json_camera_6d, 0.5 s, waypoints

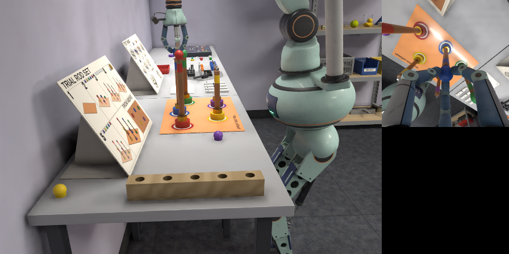R -56 -298 1284, 4 94 35, -18 -34 92, 23, tips 0 -18 145, 17 10 146, -17 10 145. Base. Camera 433, -4 -93 -35
{"arm": {"position": [-0.056, -0.298, 1.284], "rotation": [-0.982, 0.105, -0.155, -0.182, -0.336, 0.924], "gripper": 0.023, "thumb": [0.000, -0.018, 0.145], "index": [0.017, 0.010, 0.146], "middle": [-0.017, 0.010, 0.145]}, "base": [0.000, 0.000, 0.000]}

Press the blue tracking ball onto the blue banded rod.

{"arm": {"position": [-0.056, -0.282, 1.290], "rotation": [-0.982, 0.104, -0.155, -0.182, -0.336, 0.924], "gripper": 0.008, "thumb": [0.000, 0.003, 0.132], "index": [-0.014, -0.007, 0.122], "middle": [0.013, -0.007, 0.123]}, "base": [0.000, 0.000, 0.000]}
